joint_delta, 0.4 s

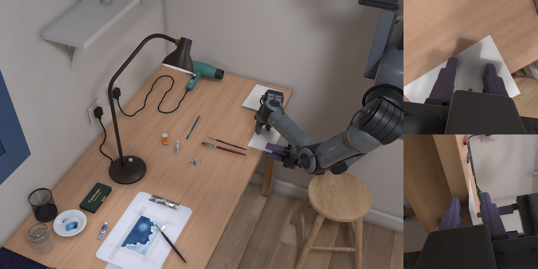R joints -20 -7 -32 75 33 32 -89, 411 -39 751, 100 0 0, 0 0 100, 30. L joints 24 -11 -40 68 -36 -77 36, 470 -134 766, 18 -16 -97, -66 -75 0, 40. Torso joints 429. Base. Camera 93 1336 2139, 30 -66 -68, -91 -41 -1

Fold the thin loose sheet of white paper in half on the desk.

R498503499504501496497470 L499502498499501501501500 B500500500
